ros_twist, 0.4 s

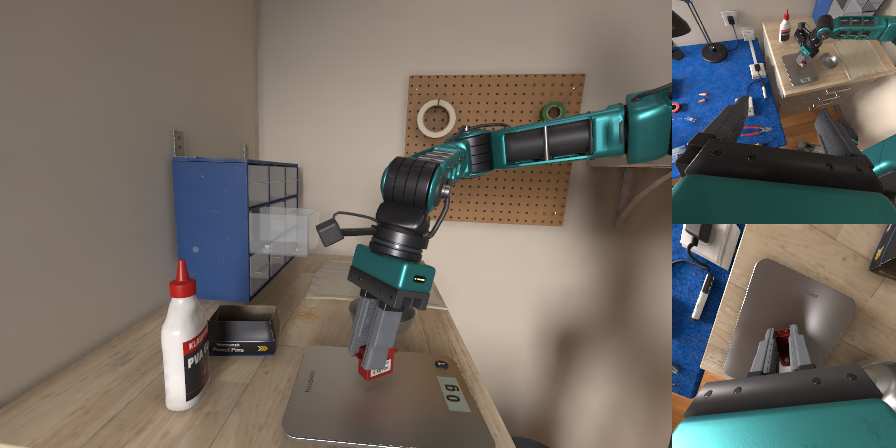R 462 -428 66, 25 -4 -97, -14 -99 0, 19. L 366 7 426, 30 -68 -67, -93 -37 -4, 94. Camera 708 -178 282, -60 -78 -17, -80 60 3

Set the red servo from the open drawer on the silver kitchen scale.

right_twist: {linear: {x: 0.000, y: 0.000, z: -0.029}, angular: {x: 0.00, y: 0.00, z: 0.00}}
right_gripper: {position: 0.008}
left_twist: {linear: {x: 0.000, y: 0.000, z: 0.000}, angular: {x: 0.00, y: 0.00, z: 0.00}}
left_gripper: {position: 0.094}
